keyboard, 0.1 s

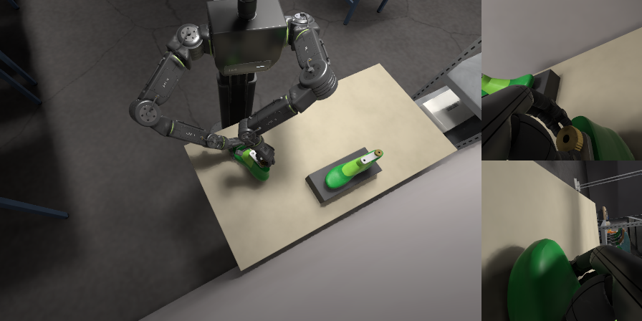R 30 1070 468, 44 82 -37, 71 -7 70, 81, tips 11 -9 103, 17 89 104, 3 87 106, -11 84 102, -23 82 89. L 126 936 362, 0 100 0, -88 0 47, 23, tips 13 -22 104, 21 -58 105, 5 -57 105, -8 -34 52, -18 -34 46. Base. Camera 1099, 3 93 37, 100 -3 0

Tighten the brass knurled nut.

R> x10 thumb 0 6 1 index 0 -4 1 middle 0 -2 0 ring 0 -2 0 L> e12 x15 thumb 0 -2 -1 ring 0 0 -1
